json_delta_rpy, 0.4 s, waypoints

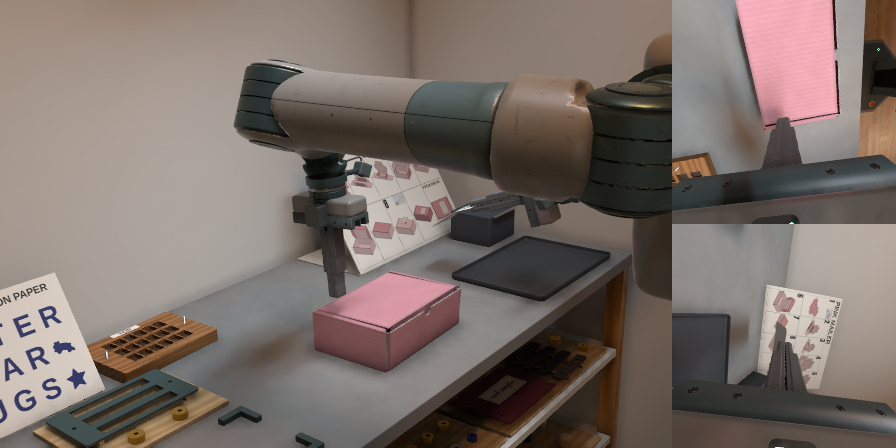R 680 -411 166, 94 7 -34, 34 2 94, 0. L 672 27 120, -7 -1 -100, -100 -7 7, 0. Base. Camera -241 964 646, 66 -69 -30, -73 -69 -4

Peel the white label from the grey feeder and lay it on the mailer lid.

{"right": {"position": {"x": -25.7, "y": 120.4, "z": 1.5}, "rotation": {"roll": -0.2, "pitch": 0.8, "yaw": 0.6}}, "left": {"position": {"x": -0.4, "y": -0.5, "z": -0.4}, "grip": 0.01}}
